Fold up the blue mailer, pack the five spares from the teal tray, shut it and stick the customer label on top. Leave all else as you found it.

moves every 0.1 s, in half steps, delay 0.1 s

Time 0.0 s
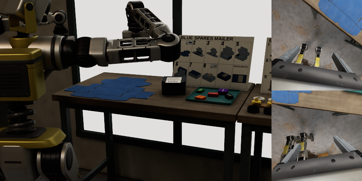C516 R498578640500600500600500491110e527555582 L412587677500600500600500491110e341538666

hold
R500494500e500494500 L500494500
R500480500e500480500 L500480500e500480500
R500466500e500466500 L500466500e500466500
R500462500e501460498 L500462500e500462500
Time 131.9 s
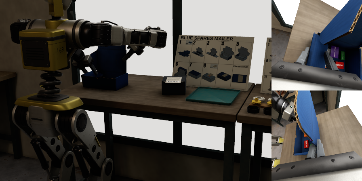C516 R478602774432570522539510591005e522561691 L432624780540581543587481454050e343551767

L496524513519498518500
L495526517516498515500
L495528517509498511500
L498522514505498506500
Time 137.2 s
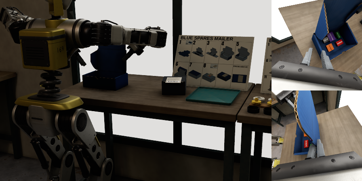C516 R478602774432570521539510591005e522561691 L420608782553583513539490408030e326534759

L493482510496554493500e487552500
L500480515495562488500
L508482515497566482500
L517482513501566477500
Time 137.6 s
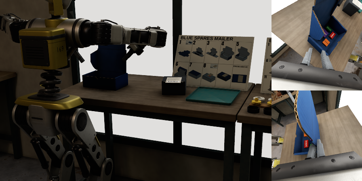C516 R478602774432570522539510591005e522561691 L419604785559580487498485401030e323543759

L526484510503560478500
L538488505502554480500
L542492494502536488500
L537496482502516494500e530498511
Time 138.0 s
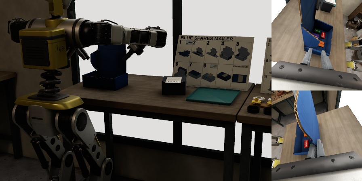C516 R478602774432570521539510591005e522561691 L425601786560571462456489411030e333550764

L532500476507504496500
L536504479515500492500
L539506489522498488500
L540506498525498487500
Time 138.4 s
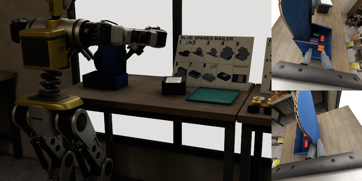C516 R478602774432570521539510591005e522561691 L433601782562571466453498412030e337550766

L540506506523500486500
L540506514521500487500
L528498513512500493500
L513486506505500497500
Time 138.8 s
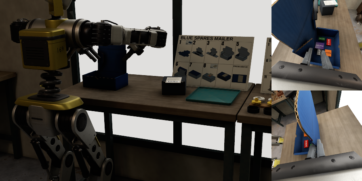C516 R478602774432570521539510591005e522561690 L441602784568570477454516413030e339551766

L504484501
hold
hold
Re499500504 L497456495500500500470e494472498
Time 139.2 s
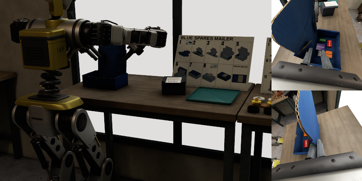C516 R478602774432570522540510591005e522561690 L442600784568570478454517413030e340551766

L498414491501500502500e491450495
L507400490500500513500e515438500
L521412492497500524500e546436506
L538418493496500534500e580424505
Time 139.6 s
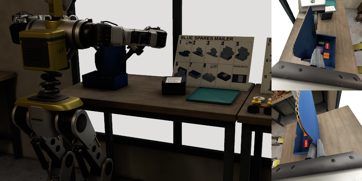C516 R478602774432570521539510591005e522561691 L443584783564574478453515413000e340543766

L546430493495498543500
L560444503500498542500
L570460517504498535500
L573482528508500523500
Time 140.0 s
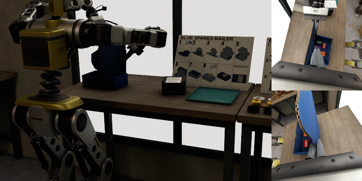C516 R478602774432570521539510591005e522561691 L454570783541588477452500412000e362528766

L572496539510500516500
L557526532509500511500
L538558514506500506500
R498500499502500499500 L509556492506500502500e494512506
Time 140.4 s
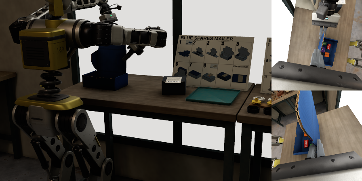C516 R478602774432570521539510591005e522561691 L467572789530594482452499412000e388528761

R497500497505500497500 L483522468e452482515
R494500492512500493500 L466496441
R491500487521500487500 L456500424503498497500
R494502486527500485500 L458514418512496493500
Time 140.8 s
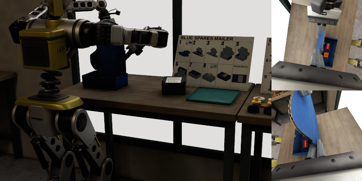C516 R477602773435571526539502592005e524561688 L463577780530594485452501412000e381527763

R494504484530502484500 L462530424522492488500e419462498
R496506484530504484500 L465544429527488487500e436458489
R494508484530504484500 L468558440527488485500e458462485
R494510484531504482500 L470568453527488485500
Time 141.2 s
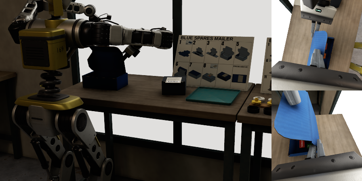C516 R475603769443571542537476590005e529561679 L456583765540591504460522411000e364519763

R493512481533504481500 L472572462527488487500
R494514479536502479500 L476574468526488489500
R492516479536502479500 L481572473526490489500e527532514
R492520479537500480500 L485570481522490490500e522572532
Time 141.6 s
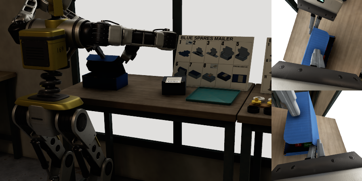C516 R472605765454565561532448579005e532561670 L451596757549583526471544415000e364513760

R489520480540500479500e499550454 L490568486515492492500e522584532
R489522480540500477500e488576448 L492568491509494497500e525572522
R491522483540500477500e480582448 L494568492504498499500e523560513
R490522484540498477500 L494564492
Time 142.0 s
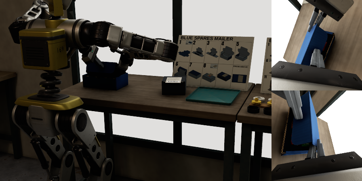C516 R471610761465549580522421558005e532572660 L449608753553577537478554419000e368527766

R489520488536496479500 L495556496
R488518490531496482500 L496540499
R490514493523496486500 L495516496
R492512493516496490500 L496482493
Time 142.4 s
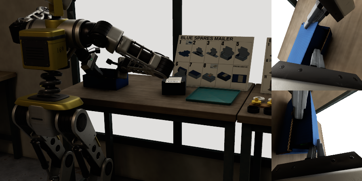C516 R470614759471531590509407535005e526588650 L448618751552577536477553418000e370536768

R495510496508498494500 L498438493
L498428508499500502500e477430485
L496456532491504508500e467444486
R500504500 L499484552482508511500e462462488
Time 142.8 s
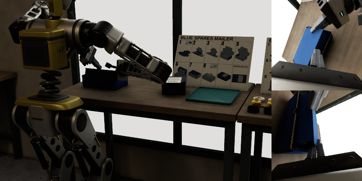C516 R469615758471526592506405529005e523592647 L447607751552578535477552418000e368528766

L500494561480508511500e465470491
L507502561485506508500e477498499
L520524558e501532511
L523542549e517540513
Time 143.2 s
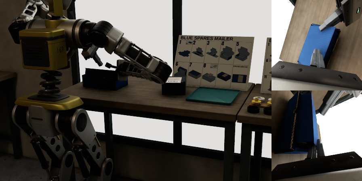C516 R469615758471526592506405529005e523592647 L448607764547585523469540414000e361523765

L516540530500500500500e518532510
L506528514e511520505
L500516506
L499510504500500500500
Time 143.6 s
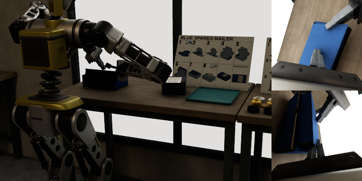C516 R469615758471527592506405530005e523592646 L450613769548585522469540414000e363529767

hold
L499508504
R500500500498500499515
R500500500498500499506
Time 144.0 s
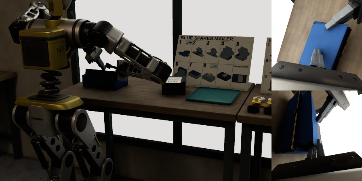C516 R469615758471527592506405530007e523592647 L451613769548585522469540414000e363529767

hold
hold
R503494490
R509488469
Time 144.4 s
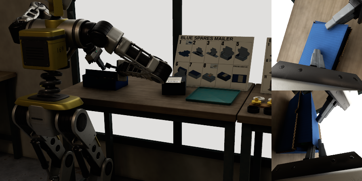C516 R469615758471528592505405531011e523592647 L451613769548585522469540414000e363529767

R515484450
R517482443
R518482441 L498508501
R517484443
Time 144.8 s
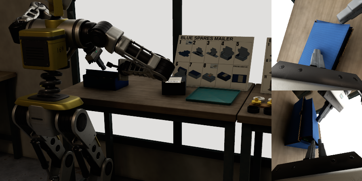C516 R472612747471527592505405530011e525587638 L451613769548585522469540414000e363529767

R535488446498506499500 L498508501
R569490450492518493500 L496516499
R597492454489526488500 L496524499
R610492456491530487500 L496526499
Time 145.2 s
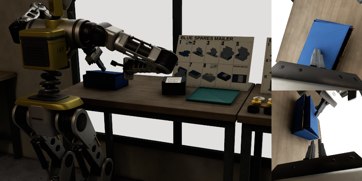C516 R483609736480532593505406533011e527576625 L450615769548585522469540414000e363530767

R610494456495530488500 L496526499
R601494457499528489500e524366518 L498524499
R594494459505524489500e518368539 L498522499
R596492454510524488500
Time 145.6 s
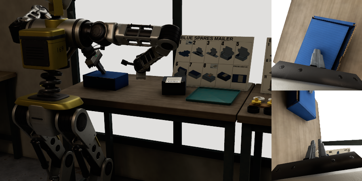C516 R504607727501535594504406535011e531551621 L450619769548585523469541414000e364534768

R602492445514522490500 L498510501
R600488438516520490500 L495484503496500505500e490494499
R594488430517516491500 L492464512491502510500e482482497
R583490425521510494500 L490460526483506514500e480482496
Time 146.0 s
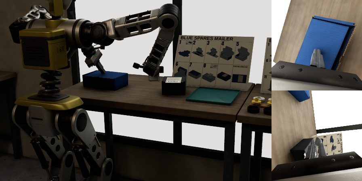C516 R524605715517525595501403526011e531532627 L449617769546586521468538413000e363534768

R573494418522504496500 L485474535477510520500e490498499
R560498412520498502500 L485486535474512523500
R546498418515494505500 L484492533472512523500
R525500451 L485494529473512521500
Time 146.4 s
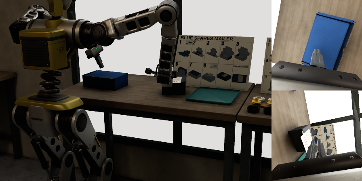C516 R538604697518511598501401511011e530527628 L446612777534594503458518411000e361533768

R509500484 L486496525478510518500
L491498516486506510500
L496500507494502505500
L499500502498502501500
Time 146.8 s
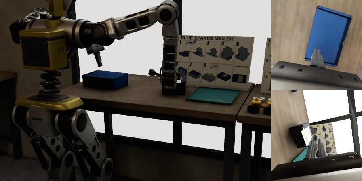C516 R540604693516510598502400509011e530527628 L444611781523597488452501412000e364538769

R500502500502500501500
hold
R500500500 L500500500
R499506502500500500519
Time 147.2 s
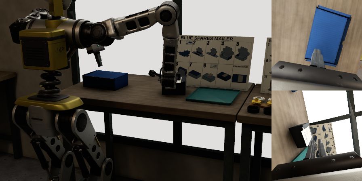C516 R540604693516509598502400509011e530528627 L444611781523596487451500413000e365538769

R501532504
R503554509
R504562514
R506554523
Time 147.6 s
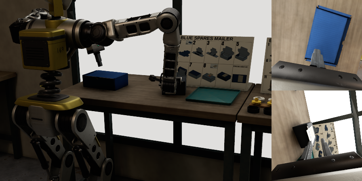C516 R541612695516508598502400508030e531535625 L444611781523597487451500413000e365538769

R507534540
R507514552
R506504544
R504500528498500499500
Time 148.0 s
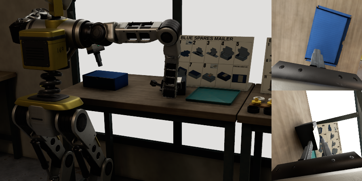C516 R542618703516508598502400508030e531546621 L444611781523597488452500413000e365538769

R502500513
hold
hold
R501500498500500500470
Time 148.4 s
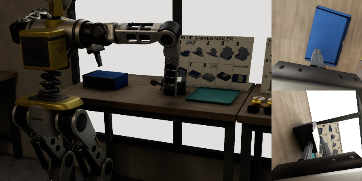C516 R542618706516509598501400509030e531548621 L444611781523597488452500413000e365538769

hold
R500500500
hold
hold
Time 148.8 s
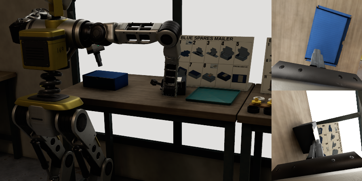C516 R542618706516509598501400509000e531548621 L444611781523597488452500413000e365538769

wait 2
R500496500
R500486500
R499470498
R498458491
